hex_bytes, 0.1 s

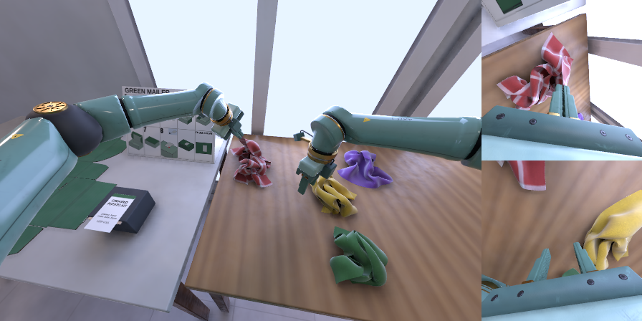R 208 400 325, 0 100 0, 77 0 64, 46. L -5 344 528, 40 81 43, 55 -59 59, 2. Base. Head 8 42. Camera 496, 0 67 74, 100 0 0

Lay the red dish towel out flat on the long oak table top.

8D57D88267FB806855961800800800800800800FFF800800800800800
